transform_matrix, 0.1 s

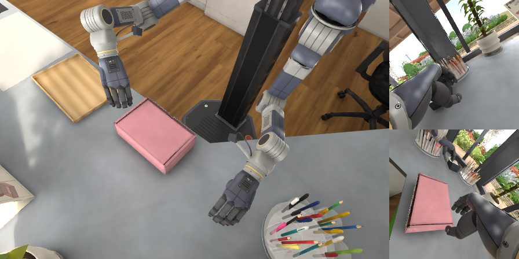R 544 -157 920, 4 10 -99, 44 89 11, 45, tips 15 17 125, 21 77 126, 4 77 126, -13 77 122, -28 79 109. L 608 293 878, 55 -5 -84, -83 -12 -54, 30, tips 15 -24 124, 21 -69 126, 4 -70 126, -12 -70 122, -27 -72 109. Base. Camera 807 282 1554, -45 -26 -86, -65 75 11
right matrix: -0.898 0.438 0.043 0.544 0.440 0.892 0.102 -0.157 0.006 0.111 -0.994 0.920; gripper: 0.045; thumb: 0.015 0.017 0.125; index: 0.021 0.077 0.126; middle: 0.004 0.077 0.126; ring: -0.013 0.077 0.122; little: -0.028 0.079 0.109
left matrix: 0.075 -0.835 0.545 0.608 -0.991 -0.123 -0.053 0.293 0.111 -0.536 -0.837 0.878; gripper: 0.030; thumb: 0.015 -0.024 0.124; index: 0.021 -0.069 0.126; middle: 0.004 -0.070 0.126; ring: -0.012 -0.070 0.122; little: -0.027 -0.072 0.109
base: 0.000 0.000 0.000

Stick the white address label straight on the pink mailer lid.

right matrix: -0.942 0.334 0.031 0.551 0.335 0.938 0.089 -0.173 0.000 0.095 -0.995 0.920; index: 0.021 0.077 0.125
left matrix: 0.157 -0.784 0.600 0.610 -0.987 -0.139 0.076 0.315 0.024 -0.605 -0.796 0.870; thumb: 0.015 -0.025 0.125; little: -0.028 -0.072 0.109
